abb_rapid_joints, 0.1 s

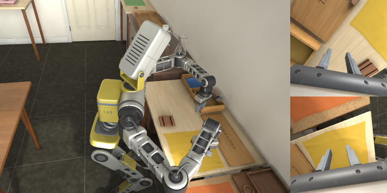R joints 90 55 -81 114 94 -98 -39, 399 -221 91, 0 0 -100, -99 -14 0, 40. L joints 95 30 -88 96 95 -94 17, 452 100 96, 0 0 -100, -75 -66 0, 40. Torso joints 281. Base. Camera 101 -802 936, 1 76 -65, 100 4 6
T_ROB_R: MoveAbsJ [90.3,55.1,-81.4,113.9,94.0,-98.0,-39.1], vmax, fine, tool0;
T_ROB_R: g_MoveTo 40.2;
T_ROB_L: MoveAbsJ [95.3,30.1,-87.7,95.8,94.9,-94.4,17.3], vmax, fine, tool0;
T_ROB_L: g_MoveTo 39.7;
Set_torso [280.9];
Set_base [0.0,0.0,0.0];

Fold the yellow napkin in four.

T_ROB_R: MoveAbsJ [88.8,54.7,-82.5,112.6,91.6,-96.4,-42.9], vmax, fine, tool0;
T_ROB_L: MoveAbsJ [95.8,24.3,-88.7,97.6,95.6,-92.9,15.7], vmax, fine, tool0;
Set_base [0.1,0.1,0.0];
